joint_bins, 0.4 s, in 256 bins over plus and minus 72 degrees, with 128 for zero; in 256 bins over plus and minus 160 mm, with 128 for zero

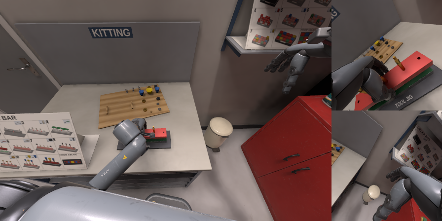R joints 53 105 -31 130 88 -70 50, 522 -294 1266, 0 0 -100, 100 0 0, 96, tips 17 -13 122, 29 106 123, 6 107 125, -18 107 121. L joints -15 27 -31 135 -11 -82 48, 418 188 935, 0 -2 -100, -98 -20 0, 43, tips 17 -15 124, 26 -75 125, 6 -75 124, -14 -43 56. Torso joints 749. Base. Head 10 50. Camera 127 14 1499, 63 11 -77, 17 -98 0

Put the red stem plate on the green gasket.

128 128 128 128 128 128 128 255 128 128 128 128 128 128 128 128 128 128 128 128 126 128 127 126 126 132 129 77 128 128 128 128 128 128 128 128 128 128 128 128 128 128 128 128 128 128
